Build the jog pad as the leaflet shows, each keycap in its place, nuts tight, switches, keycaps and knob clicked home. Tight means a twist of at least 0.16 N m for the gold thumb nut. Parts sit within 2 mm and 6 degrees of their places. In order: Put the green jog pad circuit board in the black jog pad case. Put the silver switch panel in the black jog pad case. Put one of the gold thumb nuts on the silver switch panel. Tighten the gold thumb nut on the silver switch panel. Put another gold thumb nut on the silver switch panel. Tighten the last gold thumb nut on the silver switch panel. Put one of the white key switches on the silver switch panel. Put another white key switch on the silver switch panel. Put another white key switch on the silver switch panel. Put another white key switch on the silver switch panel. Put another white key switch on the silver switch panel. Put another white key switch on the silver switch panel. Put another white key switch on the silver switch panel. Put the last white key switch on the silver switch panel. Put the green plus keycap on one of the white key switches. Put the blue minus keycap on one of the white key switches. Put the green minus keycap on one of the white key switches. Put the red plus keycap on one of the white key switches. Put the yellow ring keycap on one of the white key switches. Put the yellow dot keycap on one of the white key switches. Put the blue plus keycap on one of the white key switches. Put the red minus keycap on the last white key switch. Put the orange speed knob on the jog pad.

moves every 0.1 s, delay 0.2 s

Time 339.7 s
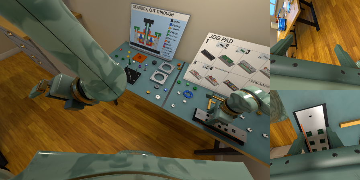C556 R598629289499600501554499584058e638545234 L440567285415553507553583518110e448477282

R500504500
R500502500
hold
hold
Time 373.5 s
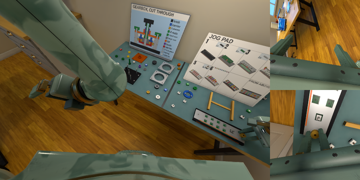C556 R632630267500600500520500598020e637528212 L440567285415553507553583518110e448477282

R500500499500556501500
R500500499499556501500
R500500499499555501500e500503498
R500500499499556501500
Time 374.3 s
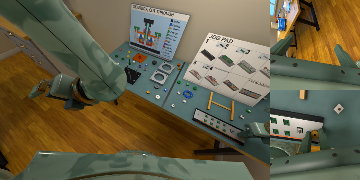C556 R632630267500600500596500473020e637530210 L440567285415553507553583518110e448477282

R499500499499556501500
R499500499500556501500e499506495
R499500499500556501500
R499500499500556501500
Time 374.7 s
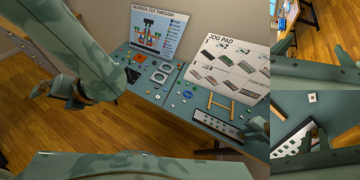C556 R632631267500600500545500411020e637531209 L440567285415553507553583518110e448477282

R499500499500556502500
R499500499500556502500
R499500499499556501500
R499500499499556501500e500504499
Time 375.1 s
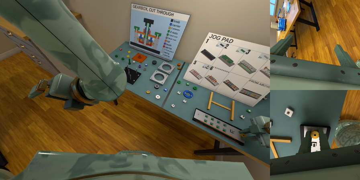C556 R632630267500600501466501406020e637532208 L440567284415553507553583518110e448476281

R499500499499556502500
R499500499500552502500
R499500499500534501500
R499500499499513501500
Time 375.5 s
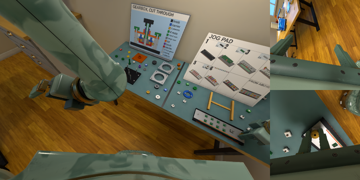C556 R632631267500600500408501461020e637534207 L440567285415553507553583518110e448477282

hold
hold
R499500500500499500510
R499500499500499500508
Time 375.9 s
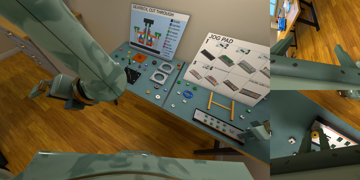C556 R632630267500600500402500481020e636534207 L440567285415553507553583518110e448477282

hold
hold
R501499501500496500500
R501499501500477500500e500502499
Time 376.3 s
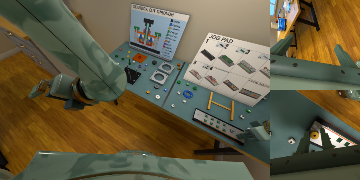C556 R632631266500600500402500480028e637534207 L440567285415553507553583518110e448477282

R500500500501457500500
R500500499501446499500
R499499499501444499500
R499499500500442499500
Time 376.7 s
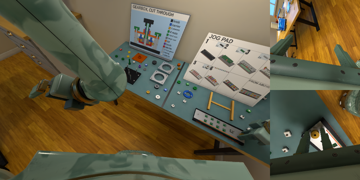C556 R632631267500600500418500442028e636534207 L440567285415553507553583518110e448477282

R500499500500443499500
R500500500501443499500e500499501
R500500500501444499500
R500499500501444499500
